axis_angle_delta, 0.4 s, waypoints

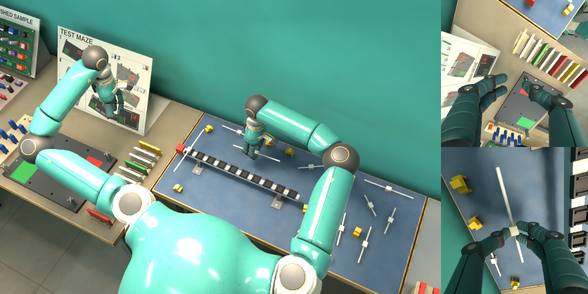R 506 58 65, 0 1 -100, -98 19 0, 7, tips 0 -14 145, 12 11 146, -12 9 146. L 362 487 218, 0 0 -100, -90 -44 0, 24, tips 0 21 145, 12 -20 147, -12 -20 147. Base. Camera -244 -263 1262, 49 30 -82, 45 -89 -5

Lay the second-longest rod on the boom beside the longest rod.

right position: -1.7 4.9 2.9; rotation: 0.00 0.01 -1.00 28.3; gripper: 0.0; thumb: 0.0 0.8 -0.3; index: 0.0 -0.7 -0.3; middle: 0.0 -0.5 -0.2
left position: 0.0 0.0 0.0; gripper: 2.3; thumb: 0.0 0.0 0.0; index: 0.0 0.0 0.0; middle: 0.0 0.0 0.0
base: 0.0 0.0 0.0
